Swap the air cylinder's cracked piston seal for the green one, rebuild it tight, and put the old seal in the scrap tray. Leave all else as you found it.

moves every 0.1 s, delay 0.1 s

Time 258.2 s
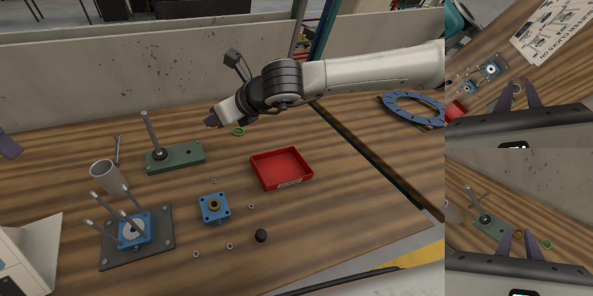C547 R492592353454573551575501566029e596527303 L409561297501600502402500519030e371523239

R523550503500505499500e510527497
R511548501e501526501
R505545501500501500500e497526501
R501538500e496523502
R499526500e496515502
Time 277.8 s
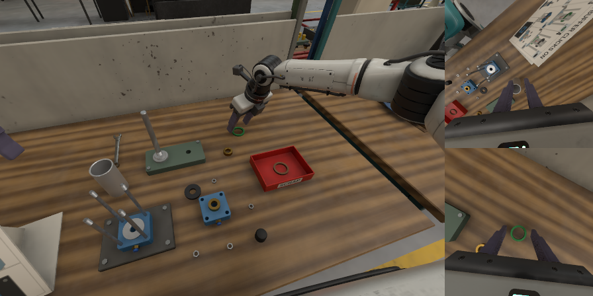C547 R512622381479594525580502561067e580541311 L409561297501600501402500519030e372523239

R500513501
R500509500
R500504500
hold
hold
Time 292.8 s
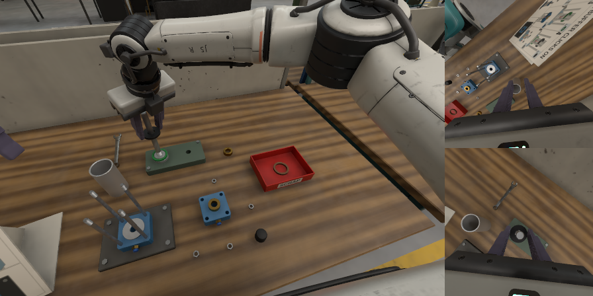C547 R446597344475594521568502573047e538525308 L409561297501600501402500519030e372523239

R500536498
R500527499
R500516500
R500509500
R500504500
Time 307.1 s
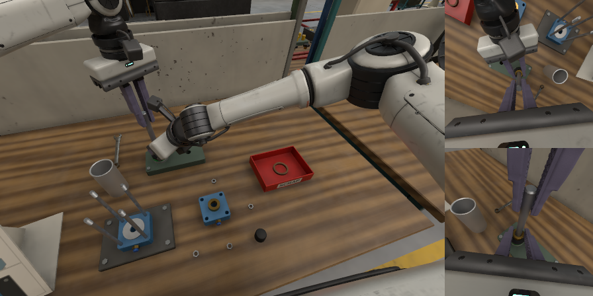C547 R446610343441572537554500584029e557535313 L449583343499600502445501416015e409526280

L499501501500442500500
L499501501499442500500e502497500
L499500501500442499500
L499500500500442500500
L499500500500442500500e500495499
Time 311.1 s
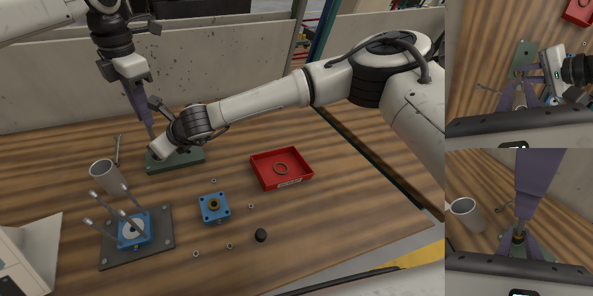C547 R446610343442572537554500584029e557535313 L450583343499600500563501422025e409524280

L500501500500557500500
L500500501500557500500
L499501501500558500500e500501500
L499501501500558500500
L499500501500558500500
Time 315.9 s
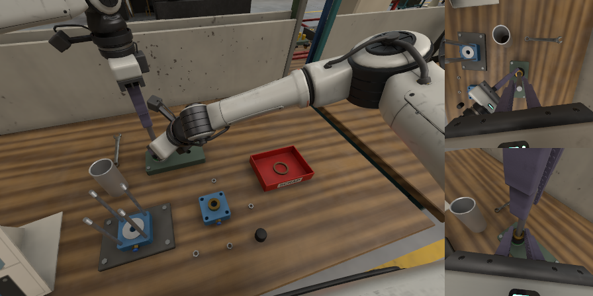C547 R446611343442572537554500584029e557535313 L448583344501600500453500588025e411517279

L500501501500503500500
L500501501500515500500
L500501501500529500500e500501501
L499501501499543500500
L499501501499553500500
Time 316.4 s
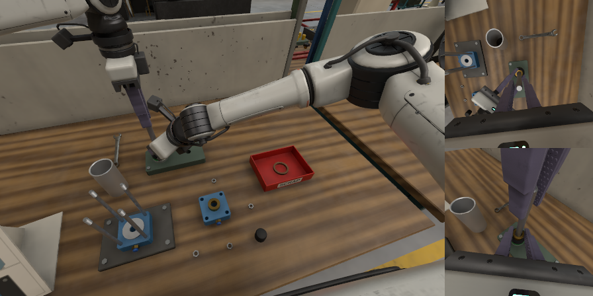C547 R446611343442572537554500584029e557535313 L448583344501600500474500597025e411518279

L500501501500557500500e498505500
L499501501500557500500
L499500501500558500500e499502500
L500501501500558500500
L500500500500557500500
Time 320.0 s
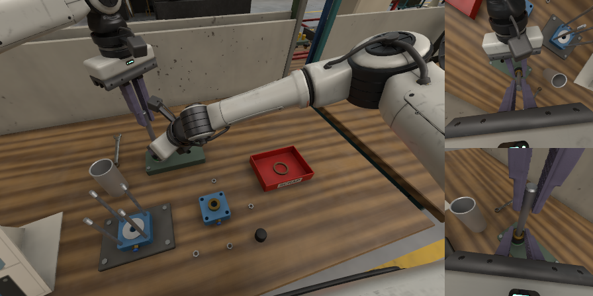C547 R446611343441572537554500584029e557535313 L449583343499600501455501411015e409525280

L499501500500442500500
L499501500500442500500e500496499
R499506500 L499501501500442500500
L500501500500442500500e500496499
L500501500500442500500
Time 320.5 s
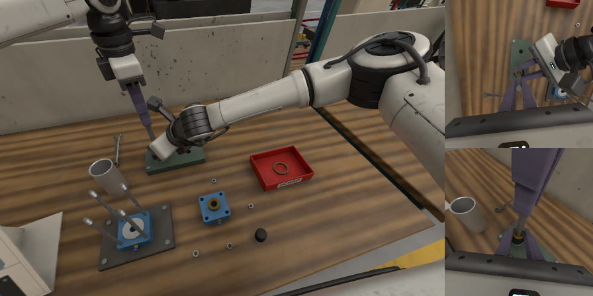C547 R446611343442572537554500584029e557535313 L450583343498600500559501420015e409524280

L500501500500442500500
L499501500500442500500e501496500
R499506500 L499501501500442500500
L499501500500442500500e501494499
L499501500500442500500
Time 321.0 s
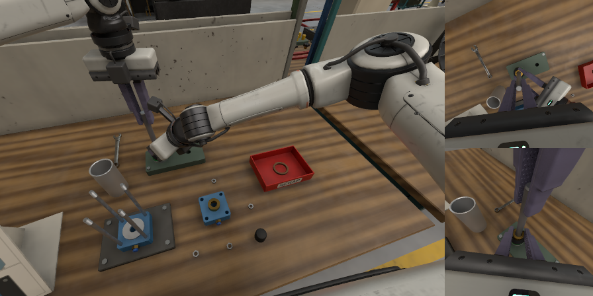C547 R446611343441572537554500584029e557535313 L450583344500600499599501517015e410522280

L499502500500442500500
L499502500499442500500e502495499
L500502500499442500500
L500502500500442500500
L500502500500443500500e501495499
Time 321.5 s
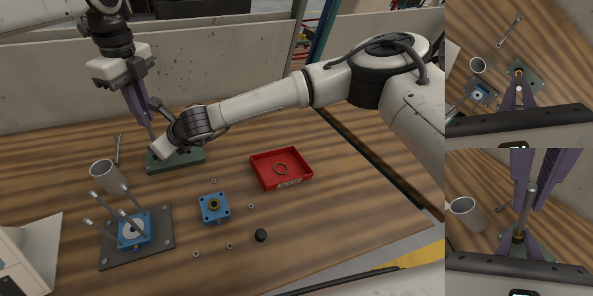C547 R446611344441572537554500584029e557535313 L449583345501600499529501596015e411519279

L500502500500451499500
L500502500500463500515
L500502500500479499510
hold
L499501501
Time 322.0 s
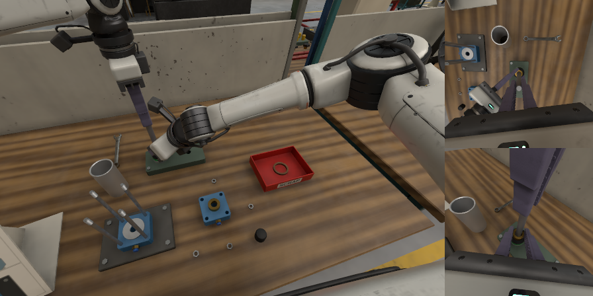C547 R446611343441572537554500584029e557536313 L448583344501600500454501589019e411518279

L499500501500500500500
hold
L500500501500503500500
L500500501500515500500
L499501501500529500500e501500501
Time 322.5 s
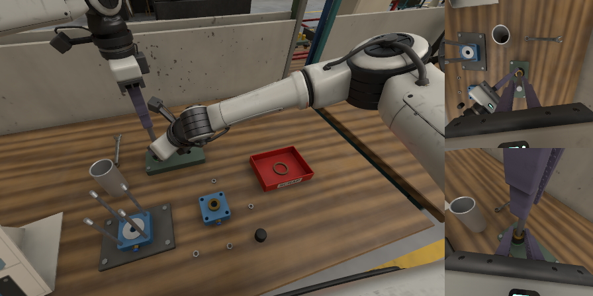C547 R446611343442572537554500584029e557536313 L448583344502600500454501589025e410518279

L499501501500543500500
L500500501500553500500
L499500501500557500500e500504502
L499501501500558500500
L499501500500557500500
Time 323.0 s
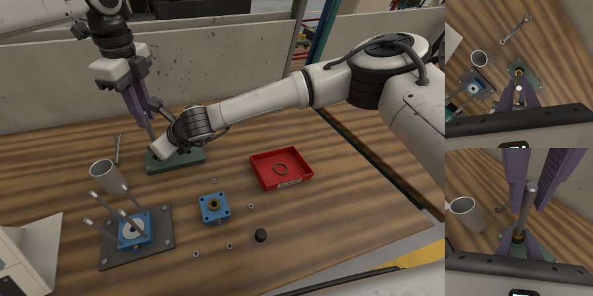C547 R446611343442572537554500584029e557535313 L449583345501600499536500593025e410520279

L499501500499557500500e501502501
L499500501500558500500
L500501501500558500500
L500501500500557500500
L500501501500557500500e501502501
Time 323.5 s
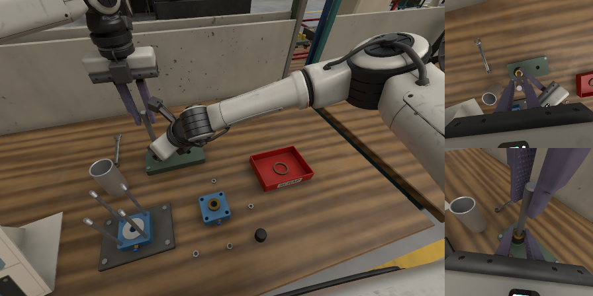C547 R446611343442572537554500584029e557535313 L450583344500600499599500510025e409522280

L500500501500558500500
L500500501500558501500
L499501501500558500500e500503501
L499502501500557500500
L499501501500557500500
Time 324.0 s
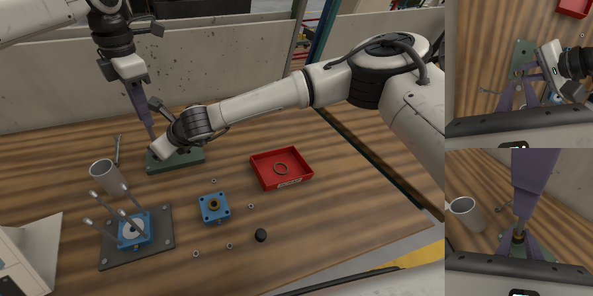C547 R446611343441572537554500584029e557535313 L450583343498600500553500416025e410524280

L500501501500558500500e500502500
L500501501500558500500
L499501500500557500500
L499501500500557500500e499502500
L499501501500558500500
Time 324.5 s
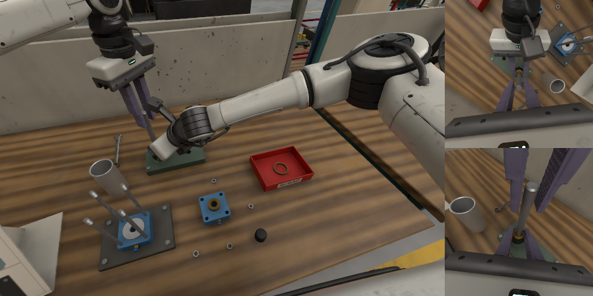C547 R446611343442572537554500584029e557535313 L449583343499600501449500414025e410526280

L500500501500558500500
L500501500500556500500e499500499
L499501500500548500500
L499500501500536499475
L499500501500520499500
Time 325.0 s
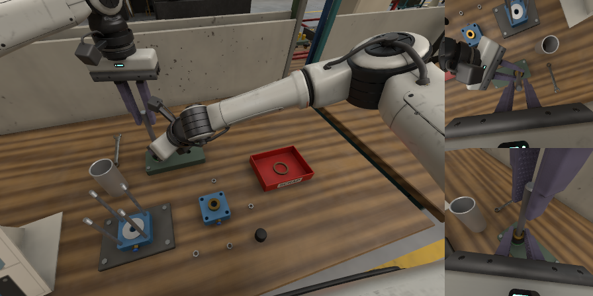C547 R446611343442572537554500584029e557535313 L448583343500600501400500501025e409526280

L499501500500507500500
hold
hold
hold
L499501501500485500500
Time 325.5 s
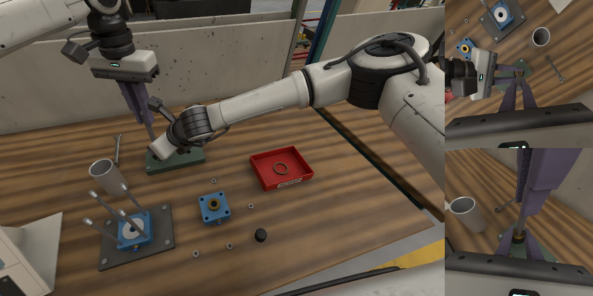C547 R446611343442572537554500584029e557535313 L448583343501600501402501519015e409527280

L499501501500468500500
L500501500500455500500e500497500
L500501500500447500500
L499501500500443500500e500495499
L499501500499442500500
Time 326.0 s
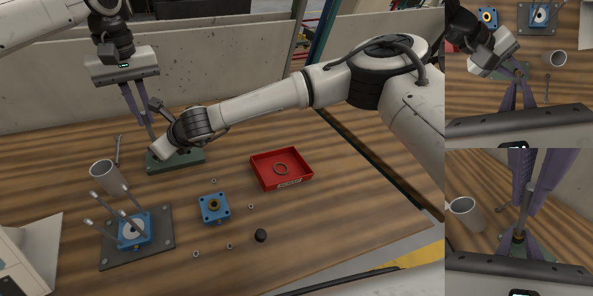C547 R446611343441572537554500584029e557536313 L448583343500600502415501448015e409527280

L499501500499442500500
L500501500500442500500e500496499
L499501500500442500500
L499501500500442500500
L499501500500442499500
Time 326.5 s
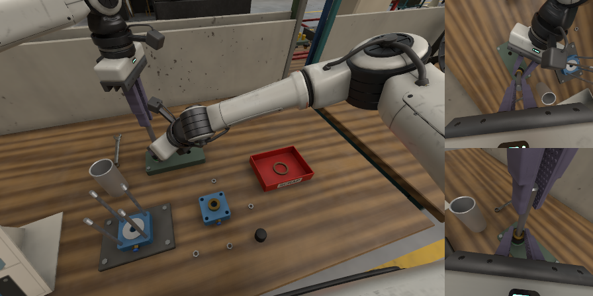C547 R446611343442572537554500584029e557536313 L449583342498600501508501400015e409525280

L499501500500442500500e501496500
L499501501500442500500
L499501501500442500500e501495499
L500501501500442500500
L500501500500442500500
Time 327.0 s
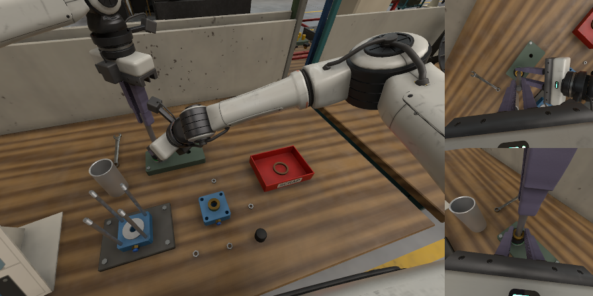C547 R446611343442572537554500584029e557535313 L450583343499600499593501462015e409523280

R499506500 L500501500500442500500e501496500
L500501500500442500500
L500501500500442500500e501494499
R499505500 L499501500500442500500
L500501500500442500500
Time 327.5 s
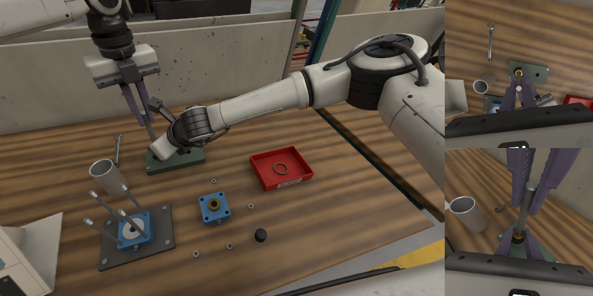C547 R446611343441572537554500584029e557536313 L449583344500600499575500566015e410521279

L500501500500442500500e502494499
L499501500500441500500
R499505500 L500501500499443499500
L500501501499452499500e503495500
L500501501500463500514
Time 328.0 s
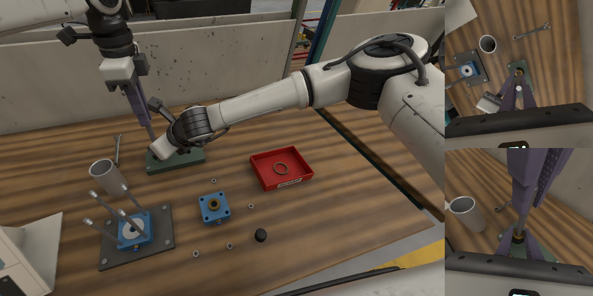C547 R446611343442572537554500584029e557536313 L448583344502600500478501597015e410519279

L499501500500479500510
L499501500500493500500
hold
L499500501500502500500
L499500501500515500500
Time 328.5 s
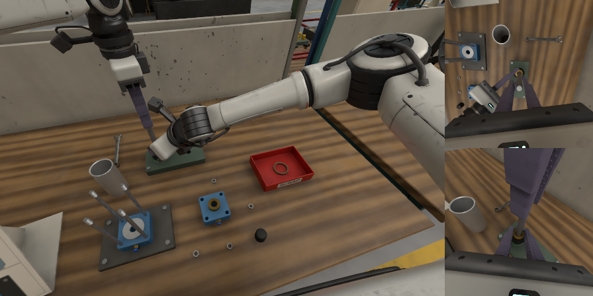C547 R446612343441572537554501584029e557536313 L448583344501600500453501588025e411517279

L500500501500530500500
L500501501500543500500
L499501501500553500500e499503501
L499501500500557500500
L499500500500557500500
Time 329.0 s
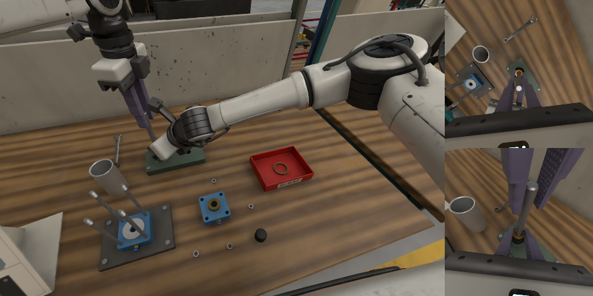C547 R446612343441572537554501584029e557536313 L449583345501600499525500597025e410519279

L499501500499557500500e500504501
L499500501499558500500
L500500501500558500500
L500501501500557500500e500502500
L499501501500557500500
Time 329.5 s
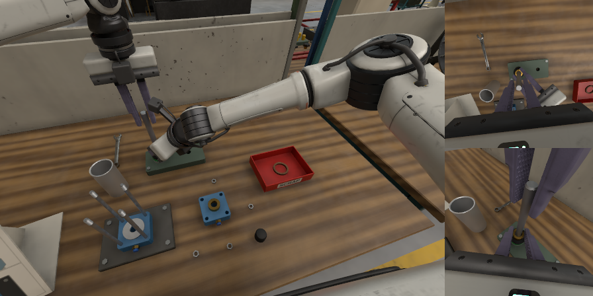C547 R446612343441572537554501584029e557536313 L450583344500600498598500521025e410522280

L499500501500558500500
L499501501500558500500
L500501501500557500500e500502500
L500502500500557500500
L500501500500558500500
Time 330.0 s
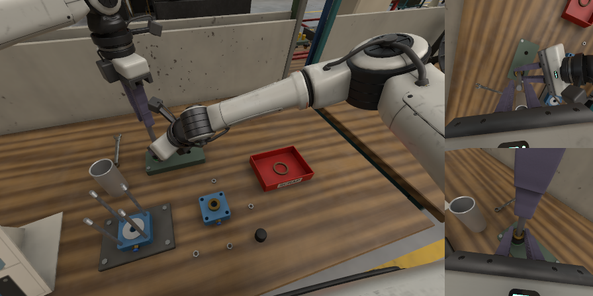C547 R446611343441572537554501584029e557536313 L450583343499600500563500422025e410524280

L499501500500558500500e500502501
L499500501501558500500
L500500501501557500500
L500501501500557500500e501501501
L499501501500558500500
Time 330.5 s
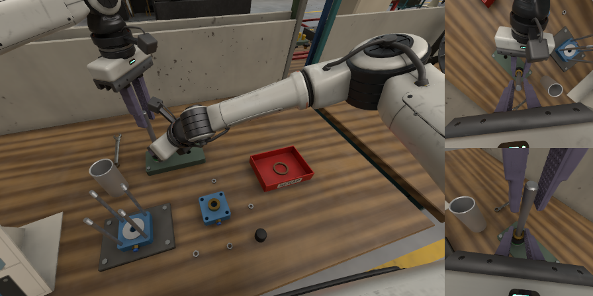C547 R446612343441572537554501584029e557536313 L449583342499600501459501409025e409526280

L499500501500558500500
L499501500500557500500
L500501501500556500500e501499500
L500501501500548500500
L500500501500537500475
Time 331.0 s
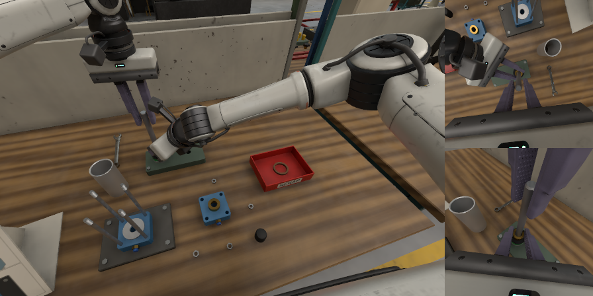C547 R446612343441572537554501584029e557536313 L448583343501600501400501493025e409527280

L499500500500520500500
L500500500500506500500
hold
hold
hold
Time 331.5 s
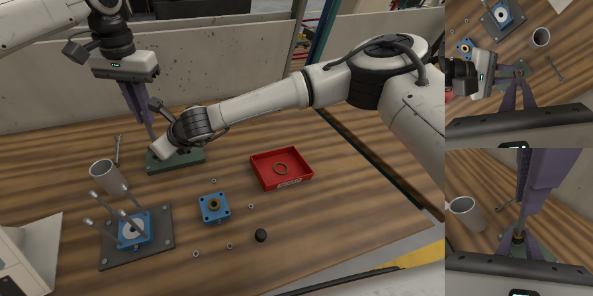C547 R446612343442572537554501584029e557536313 L448583343501600501402501519015e409527281

L499501501
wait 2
R499506500 L499501501500485500500
L499501501500469500500
L499501501500456500500e499496498
L499501501500447500500
L499501501500443500500
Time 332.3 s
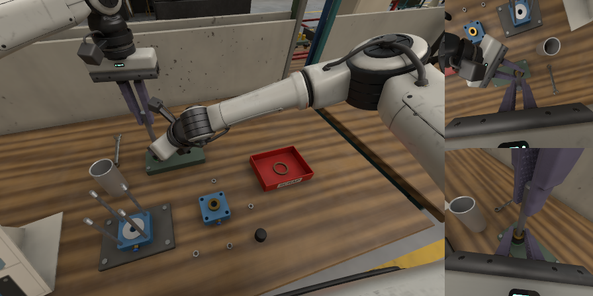C547 R446612344441572537554501584029e557536313 L448583343500600502402501478015e409526281

L499501501500442500500
L499501501500442500500e500496499
L499501501500442500500
L499501500500442500500
L499501500500442500500e500497500
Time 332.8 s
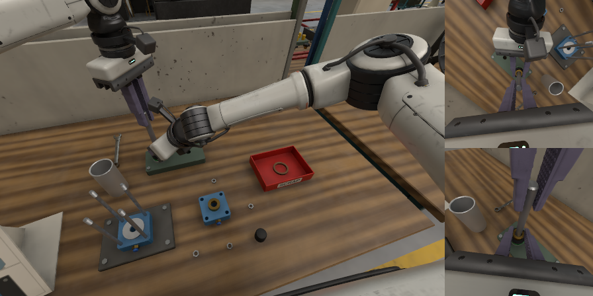C547 R446612344441572537554500584029e557536313 L449583343499600501475501403015e409525280

L499501500500442500500
L499501501500442500500e501496500
L499501501500442500500
R499506500 L499501500500441500500e501495500
L500501500500441500500
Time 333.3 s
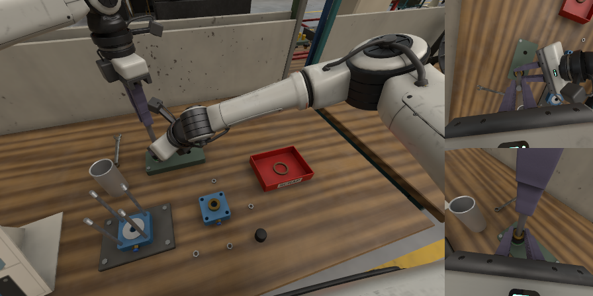C547 R446612343442572537554500584029e557536313 L450583343499600499575501434015e409524280

L500501500500442500500
L500501500500442500500e501494499
L500501500500442500500
L500501500500442500500
L500501500500442500500e501495499
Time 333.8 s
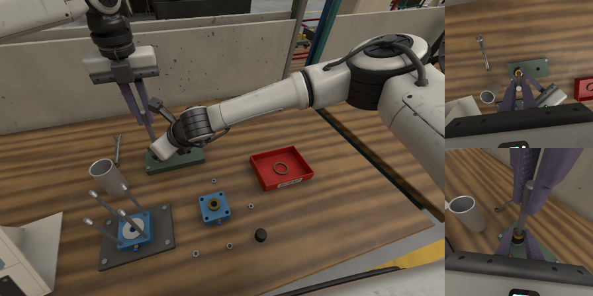C547 R446612343441572537554500584029e557536313 L450583344500600499592500538015e410521279

L499501500500442500500
L500501500500442500500
L500501500499442500500e502495499
L499501501500444500500
R500506500 L499501500500456500500
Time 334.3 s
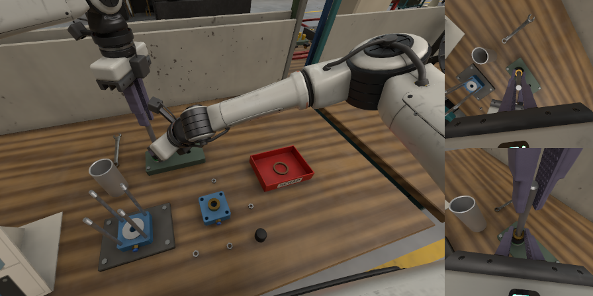C547 R446612343441572537553500585029e557536313 L449583345501600499508500600015e410519279

L499501500500470499500
L499501500500480499500
L499500500500485500500
hold
hold
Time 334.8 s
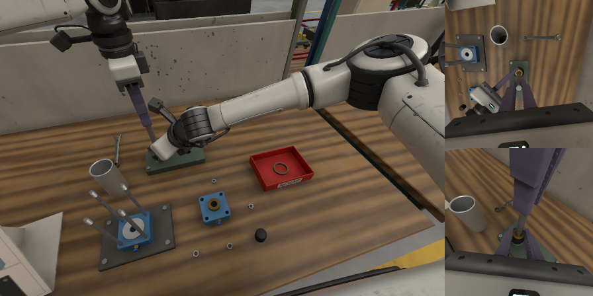C547 R446612343441572537553500585029e557536313 L448583344502600501455500589016e410518279

L499500500499499500500
hold
hold
L499500500500496500500e500497499
L499500500500492500500e501496499
